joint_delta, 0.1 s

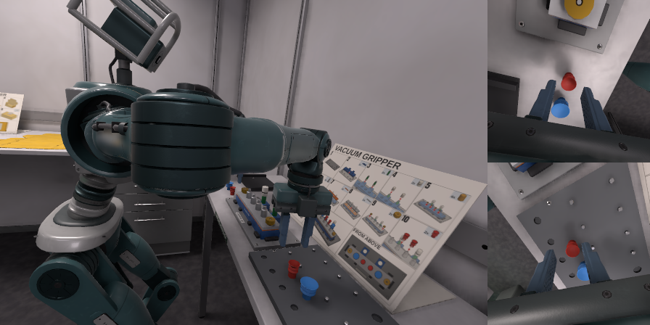R joints 113 71 -114 111 -84 85 -38, 409 -346 77, 0 0 -100, 97 -23 0, 38. L joints 93 38 -95 113 -89 87 -13, 401 124 50, 0 1 -100, -100 -4 0, 37. Torso joints 366. Base. Camera 149 -727 345, 31 92 -24, 95 -29 10

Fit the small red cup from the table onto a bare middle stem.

R479520500491482490334500 L496503497504493494483500 B500500500
